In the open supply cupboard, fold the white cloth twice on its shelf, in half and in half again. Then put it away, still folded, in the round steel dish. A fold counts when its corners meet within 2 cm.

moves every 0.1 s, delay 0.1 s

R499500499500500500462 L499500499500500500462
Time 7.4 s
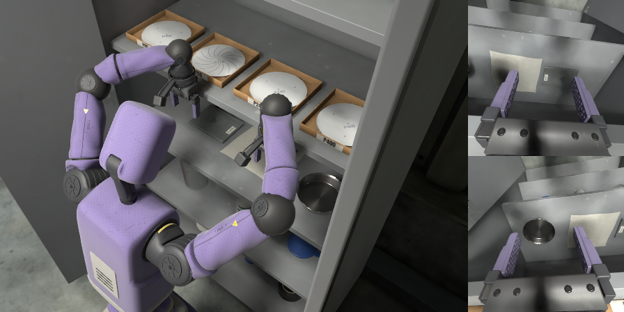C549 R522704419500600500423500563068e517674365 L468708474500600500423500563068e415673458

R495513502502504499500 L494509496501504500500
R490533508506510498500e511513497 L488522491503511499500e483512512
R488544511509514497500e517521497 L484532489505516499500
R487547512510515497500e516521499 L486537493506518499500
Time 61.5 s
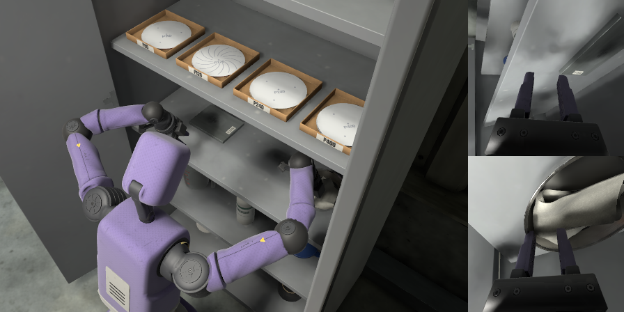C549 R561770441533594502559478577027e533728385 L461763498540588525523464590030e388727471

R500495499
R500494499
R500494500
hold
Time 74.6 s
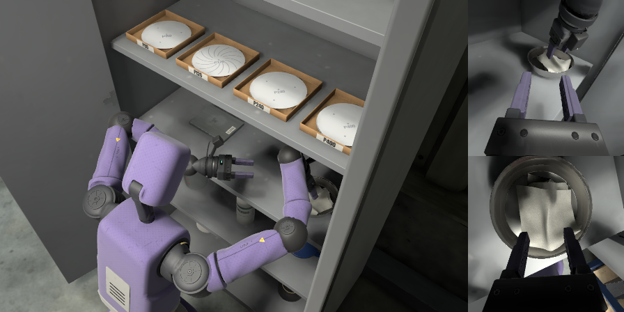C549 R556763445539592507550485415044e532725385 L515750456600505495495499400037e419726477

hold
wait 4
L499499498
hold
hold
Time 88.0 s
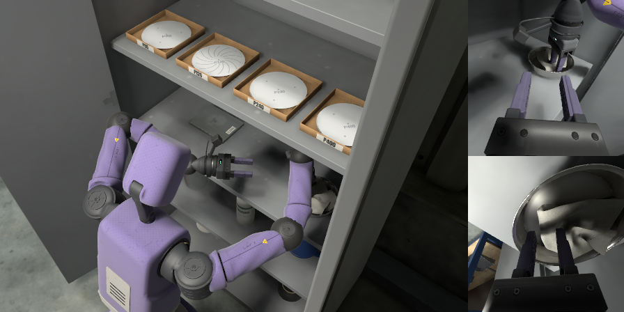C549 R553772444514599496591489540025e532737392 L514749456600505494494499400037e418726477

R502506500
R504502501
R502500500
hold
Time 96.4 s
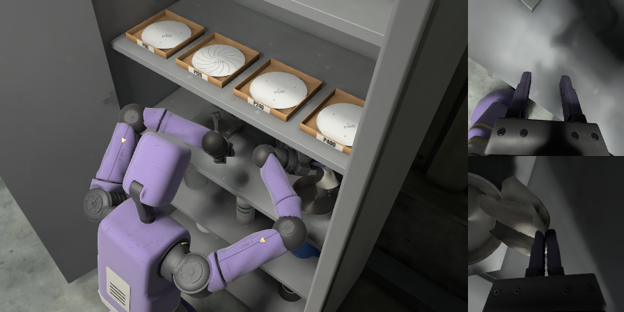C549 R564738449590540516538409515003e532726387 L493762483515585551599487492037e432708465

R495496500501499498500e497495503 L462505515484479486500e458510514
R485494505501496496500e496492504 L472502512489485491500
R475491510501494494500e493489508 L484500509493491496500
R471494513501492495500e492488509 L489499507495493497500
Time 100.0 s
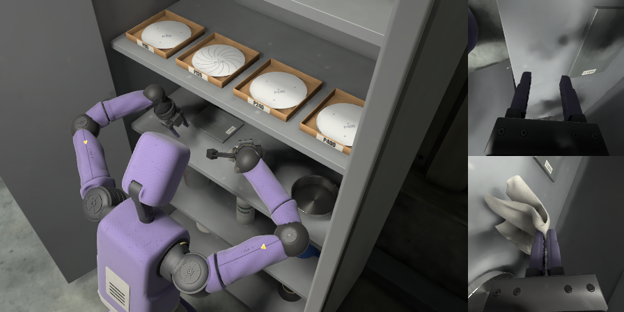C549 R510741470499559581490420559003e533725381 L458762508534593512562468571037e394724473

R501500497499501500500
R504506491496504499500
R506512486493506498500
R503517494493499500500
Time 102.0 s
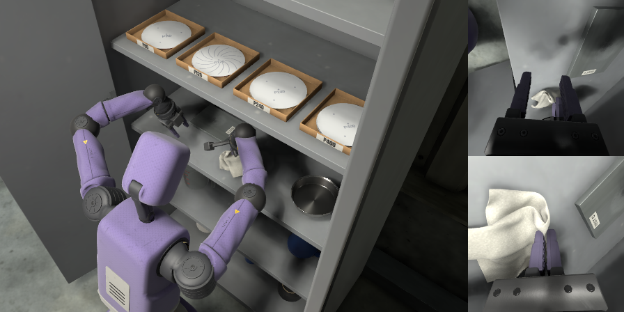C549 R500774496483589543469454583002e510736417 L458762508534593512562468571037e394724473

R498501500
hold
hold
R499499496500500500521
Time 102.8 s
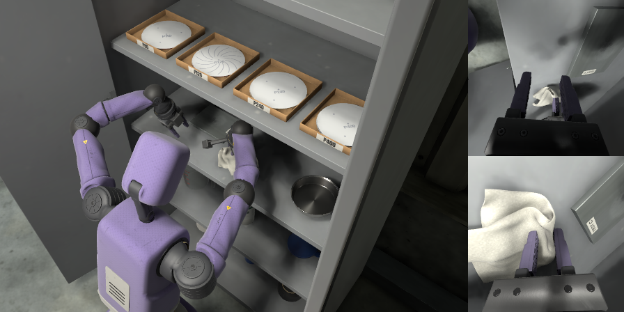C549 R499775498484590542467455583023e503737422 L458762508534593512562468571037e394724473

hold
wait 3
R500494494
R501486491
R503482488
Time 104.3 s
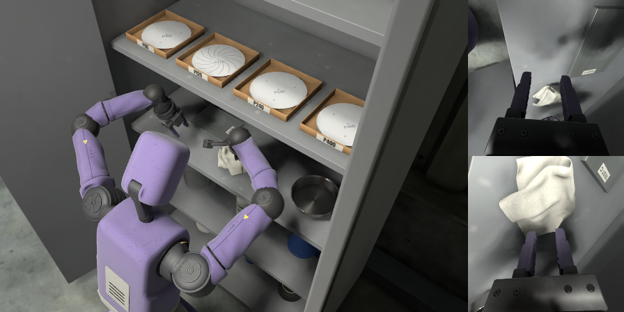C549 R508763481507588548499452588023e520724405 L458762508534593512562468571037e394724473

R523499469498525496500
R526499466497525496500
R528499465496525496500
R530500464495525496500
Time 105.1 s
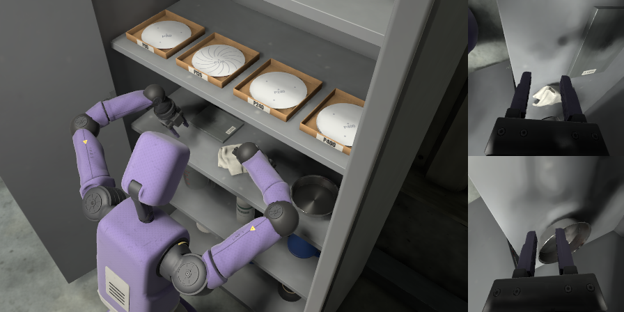C549 R532763452542589517556460572023e527718390 L458762508534593512562468571037e394724473

R511500487497508500500
hold
hold
hold
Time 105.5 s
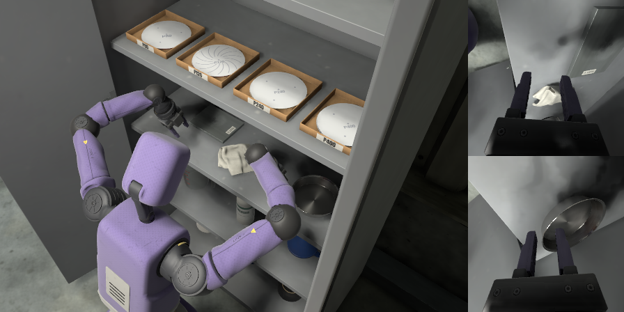C549 R537763447544590509564462567023e528717387 L458762508534593512562468571037e394724473

hold
hold
R501499498
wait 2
L501499497501502500493
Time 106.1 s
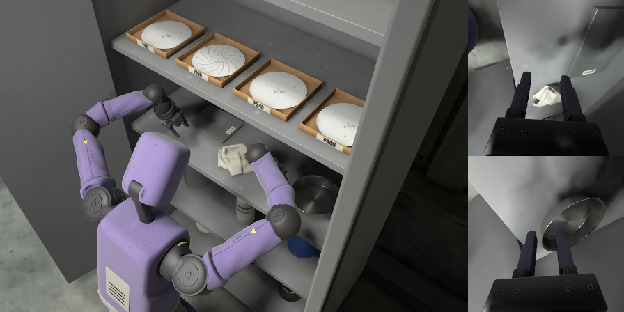C549 R537763447544590508564463568023e528717387 L458762508534593512562468571037e394724473

R502499496500501500500 L508500493504511503500e512493502
R504498494500502501500 L516501489508520507500
R506498493500502501500 L521501487510524508500
R506499493500502501500 L522501487511525506500
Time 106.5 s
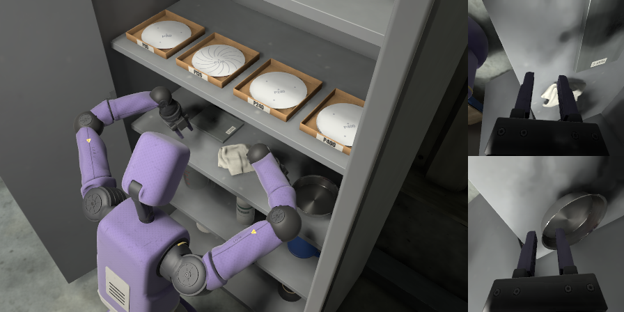C549 R539762446543590507565463566023e528717387 L463763505530594513578467554030e397722473

R505499493500503501500 L521501488511525505500
R505498493 L521501488511526504500
R506498493501502500500 L522500488510526503500
R506499492501503500500 L523499488510526502500e518496501
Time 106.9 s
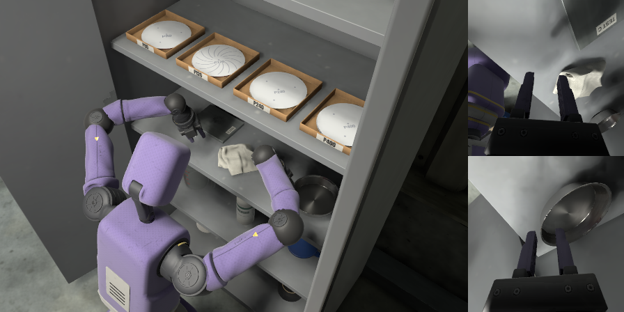C549 R541762443542590506568464564023e529717385 L473764500529594518594468514030e404720474

R505499493500503501500 L524499488510526501500
R505499493500502501500 L524499488510526500500
R505499493500502501500 L525500488510526499500
R505498493500502501500 L526499489510526500500
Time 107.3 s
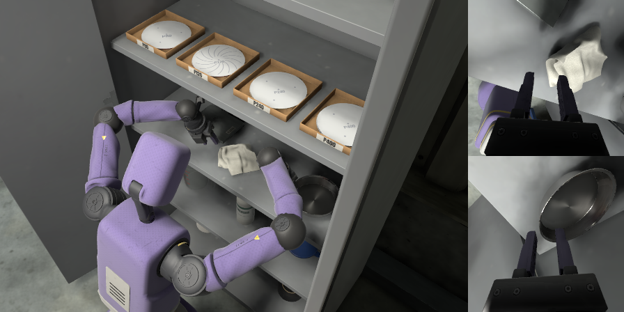C549 R544762441542591505570464561023e530718382 L484764495535592519591471471030e411719475

R505498493500502500500 L527498489510526500500
R505499493500503500500 L528497489510526500500e524501499
R505499494500503501500 L529496490511525500500e525500497
R505498493501502501500 L530496490512525500500e527503497
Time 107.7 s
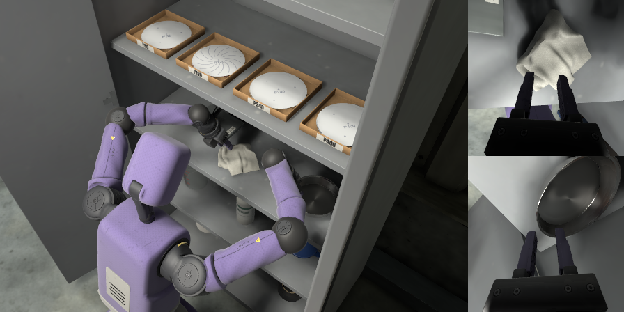C549 R546761438541591503573465558023e530718380 L497763491542589518572480433030e419719475

R505498493501502500500 L532496490512525500500e529505496
R504499494500502500500 L530495491511524500500e527505495
R502499496 L518497494507515499500
L505498498
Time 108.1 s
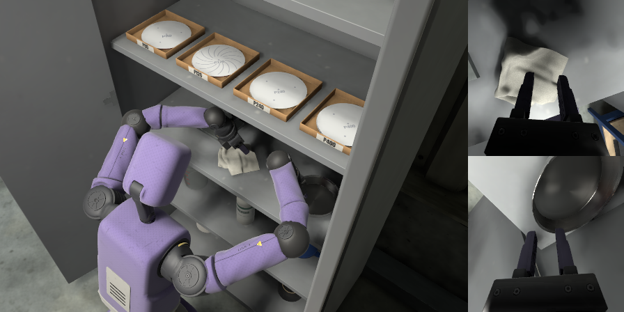C549 R549761436540591503575465556023e531719378 L510762487547587516543494410030e431720473

hold
L498499500
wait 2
L498499500
R498499500 L497499500
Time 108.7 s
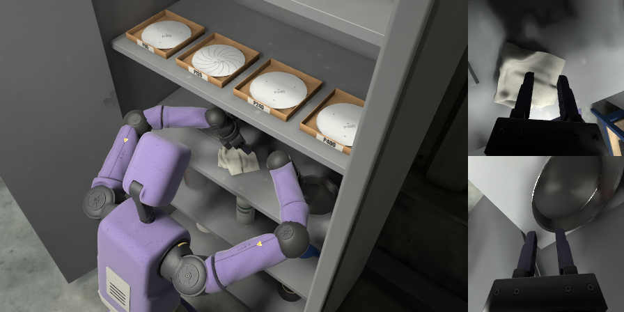C549 R549761436540591503575465556023e531719377 L511762487548586516542494409030e431720472

hold
hold
hold
L502508493499502507493
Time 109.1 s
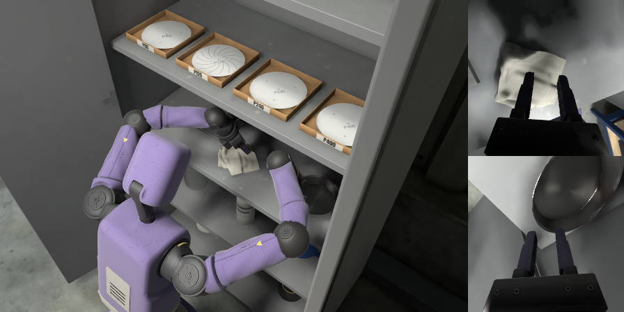C549 R549761436540591503575465556023e531719378 L511762487548586516542494409030e431720473

L505516486498505514500
L505521486497505517500
L503523489497504516500
L500524493497502513500
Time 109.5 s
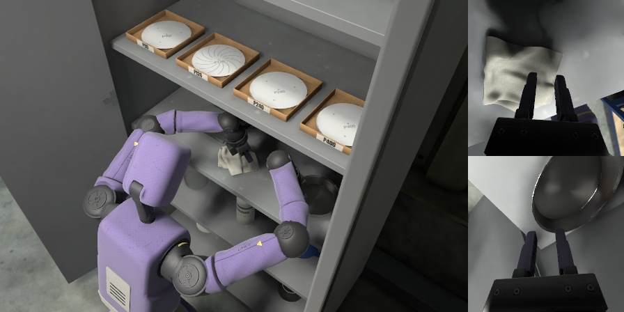C549 R549761436540591503575465556023e531719378 L513769483530595511537499407023e441723470

L499523497497501510500
L498518499497500506500
L497513499499500503500
L497506499500500501500
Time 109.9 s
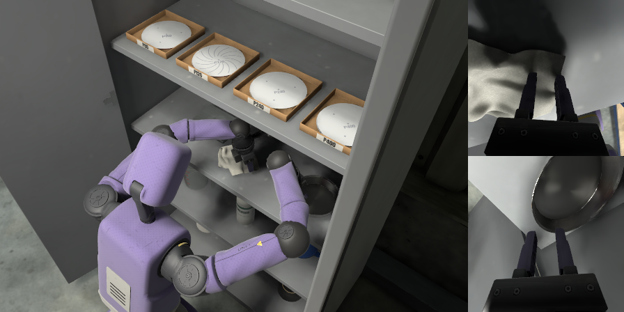C549 R549761436540591503575465556023e531718378 L513779482517598506536499407023e449729466

hold
hold
L498502499
L498502499500500500490
L498503499500500500490
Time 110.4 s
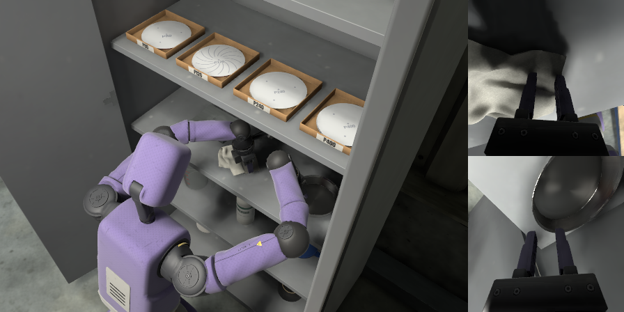C549 R549761436540591503575465556023e531719378 L513779482516598506535500406023e450730466

L498503499499500500490
L498503499499500499492
L499503498500500499493
hold
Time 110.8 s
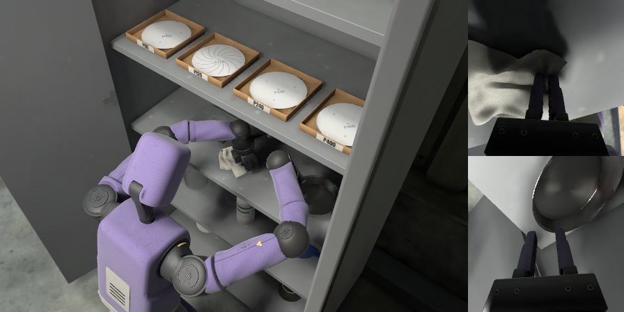C549 R549761436540591503575465556023e531719378 L513779482517598507535500406003e450730466

L498503499499500500495
L498503499
L498500499499499499500
L497493501497498499500
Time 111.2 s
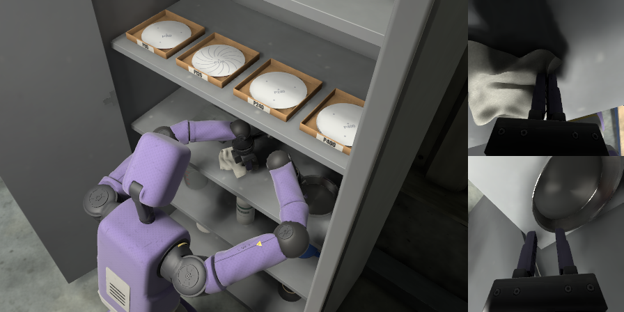C549 R549761436540591503575465556023e531719378 L513779482516598506536500407002e450730466

L496486502496496498500
L495484502495495497500
L494484503495495497500
L494485504494495497500
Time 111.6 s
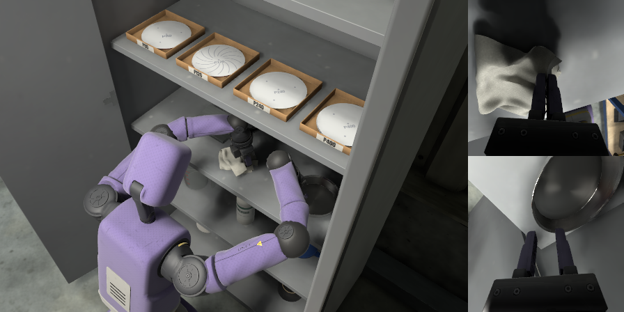C549 R549761436540591503575465556023e531719378 L512774483519598501541493409002e449729466

L495488504495495497500
L496494501
hold
hold
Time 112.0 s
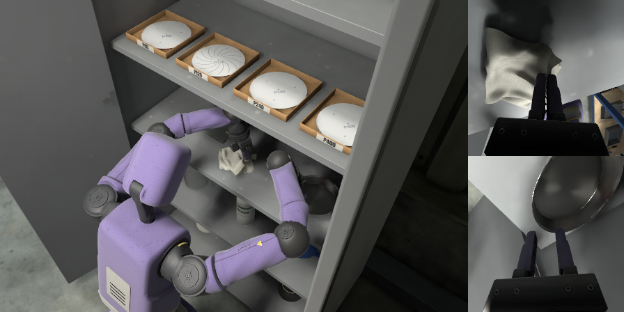C549 R549761436540591503575465556023e531718378 L511770485522597496546486412002e447728467

hold
hold
L497500498
L496500498
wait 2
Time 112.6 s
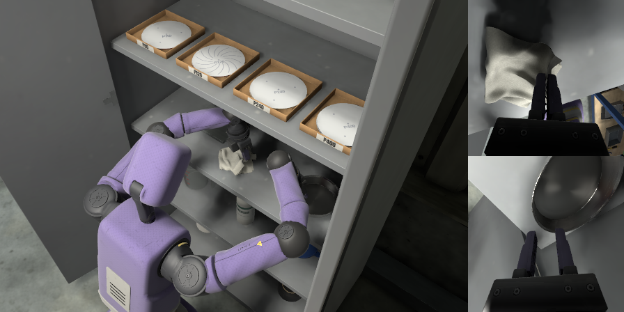C549 R549761436540591503575465556023e531718378 L511770484522597497545487412002e447728468

hold
L497499499499499499500e503500498
L495495502496494497500e499500501
L493490505492490494500e494502505
L492488507491488492500e491500507
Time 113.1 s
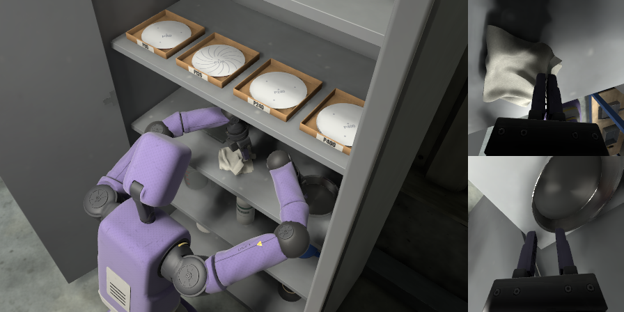C549 R549761436540591503575465556023e531719378 L511769485524597495549483414002e446727468

L491488507491488492500e488500507
L491487506491490491500e487502508
L491486506490491490500e484505508
L490485506489492489500
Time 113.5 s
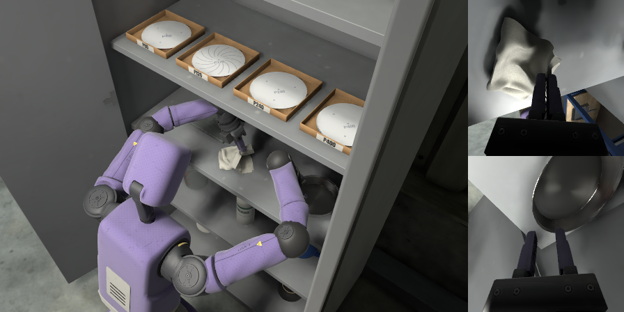C549 R549761436540591503575465556023e531719378 L508764489537592487559465427002e438726472

L490485505489494488500
L490484505489496488500
L490484504488498488500
L491485503488499489500
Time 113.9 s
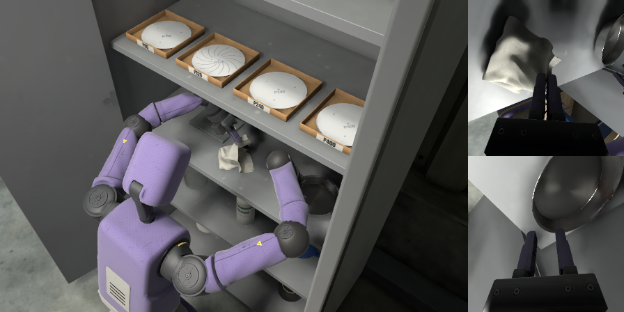C549 R549761436540591503575465556023e531718378 L504757492554581476558444441002e429728476

L491485502488500489500
L491484501487500489500
L490484501487499489500
L490483501487498488500e494514503
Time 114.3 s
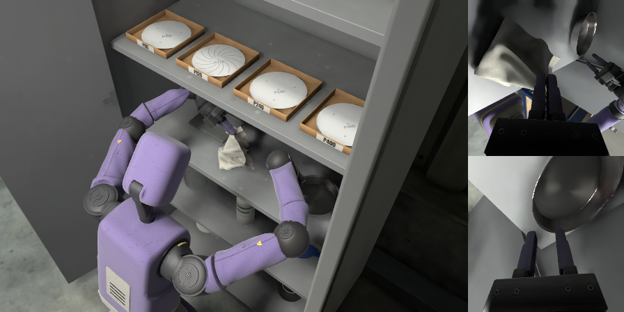C549 R549761436540591503575465556023e531718378 L501750494567564463547425454002e424731478

L490481500488498488500e497517504
L489479500488497489500e494515502
L489477499488496488500e491512502
L489475498489496488500e490511501
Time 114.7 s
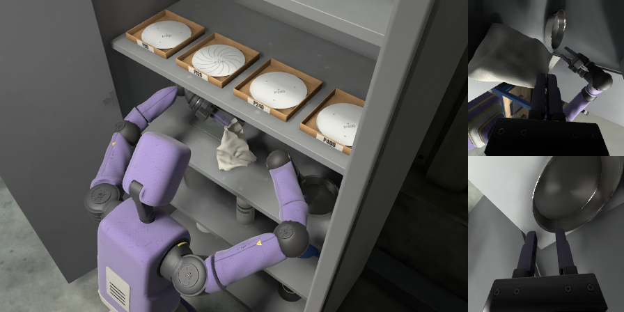C549 R549761436540591503575465556023e531718378 L496742495578544455534410471002e419737479

L488473497489495488500e488511501
L488472496490494489500e487512500
L489474495492495490500e491511500
L493484496496497494500e497506500
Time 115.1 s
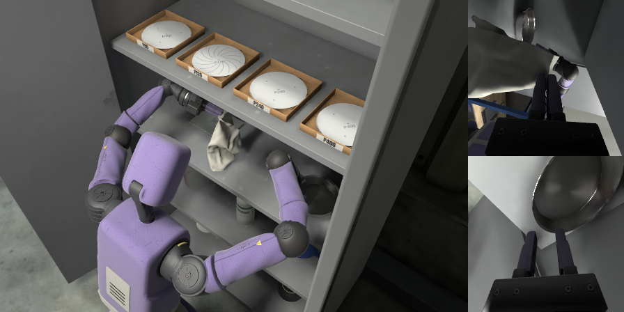C549 R549761436540591503575465556023e531719378 L491730494587522457519402489002e412742480

Le503503500
L500499498
hold
L499499498
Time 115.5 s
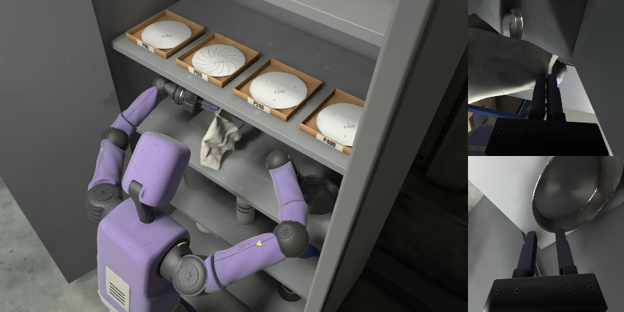C549 R549761436540591503575465556023e531719378 L490726494590516458514401493002e410744479

hold
L500499498
L501499498
hold
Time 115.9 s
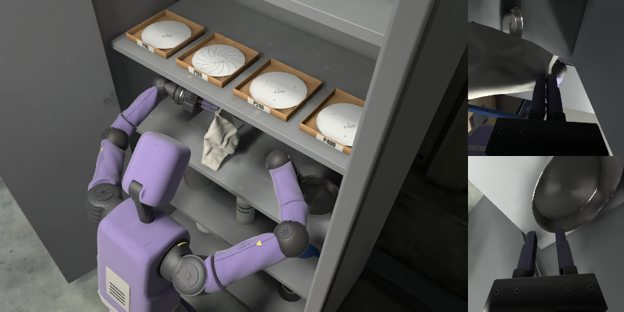C549 R549761436540591503575465556023e531719378 L490726494590516458514401493002e410744479

hold
L499499498
hold
hold
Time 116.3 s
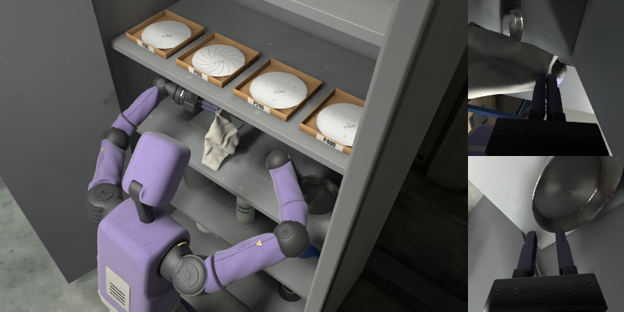C549 R549761436540591503575465556023e531719378 L490726494589516458514401493002e410744479

hold
hold
hold
hold
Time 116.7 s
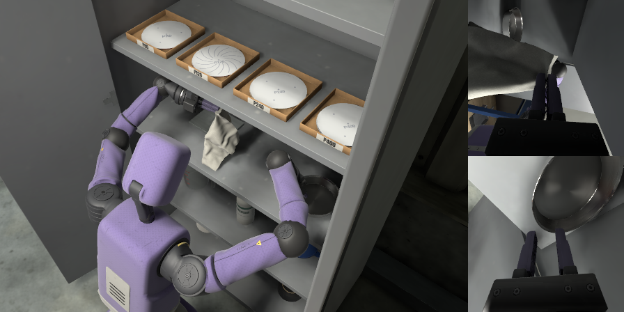C549 R549761436540591503575465556023e531719378 L490726494589516458514401493002e410744479

hold
hold
hold
hold
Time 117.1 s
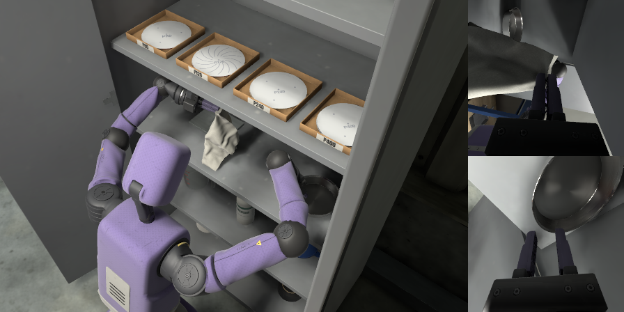C549 R549761436540591503575465556023e531719378 L490726494589516458514401493002e410744479

hold
hold
hold
hold
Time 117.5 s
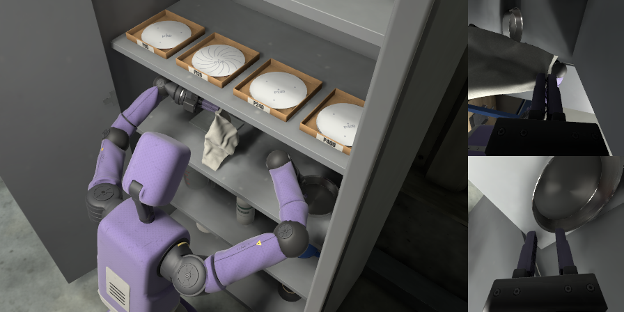C549 R549761436540591503575465556023e531719378 L490726494589516458514401493002e410744479

hold
hold
hold
hold
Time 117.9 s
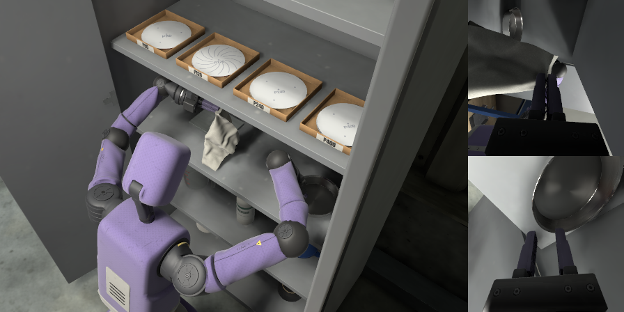C549 R549761436540591503575465556023e531719378 L490726494589516458514401493002e410744479

R497500501501500500516
R485501513506498498500
R473502526512495497500
R468502531515493501500
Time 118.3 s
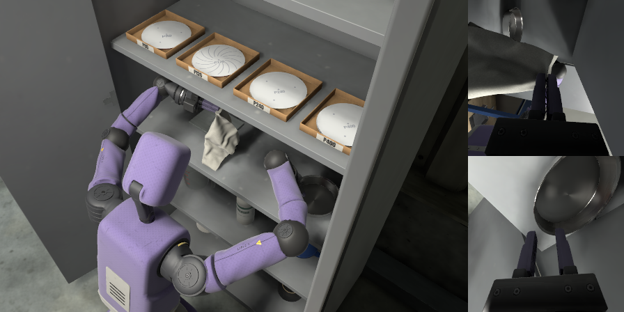C549 R546761439541591507574462556029e531718379 L490726494589516458514401493002e410744479

R468501532516492506500
R471499531515490511500e500505508
R475498528513489516500e501507506
R479497523511488520500
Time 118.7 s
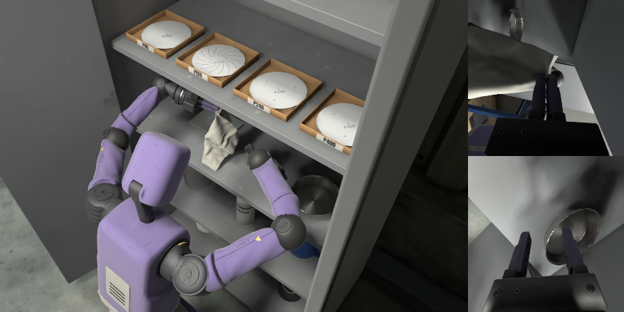C549 R533762453532589531570455555039e530719383 L490726494590516458514401493002e410744479

R483496519508487521500
R487496516507487521500
R488496513506487522500
R490495509507489522500
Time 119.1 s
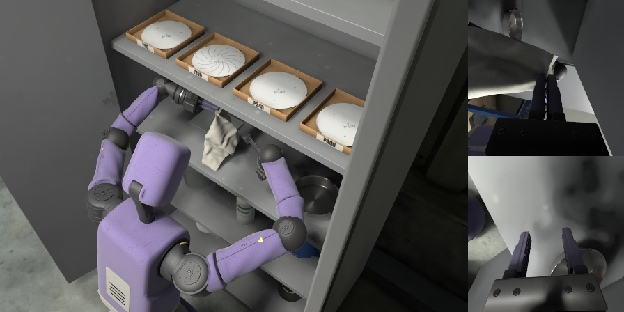C549 R525761462498589546571470563039e532725385 L490726494590516458514401493002e410744479

R492494506507491522500
R494493504508492523500
R495492503509492523500
R496490502510493522500
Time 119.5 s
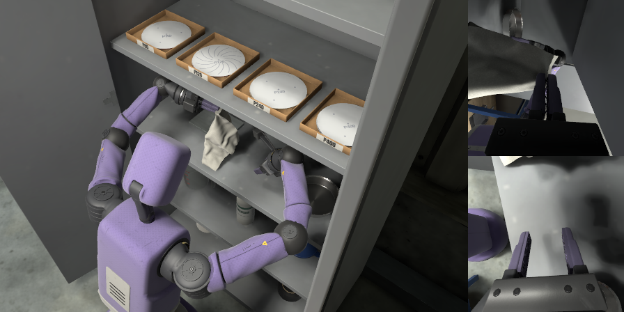C549 R522758466461576551569487572039e533732386 L490726494590516458514401493002e410744479

R496489501511494522500 L500499498499500499500
R496489500511493522500
R497488500511493521500 L499500498500500500500
R497488500512493521500
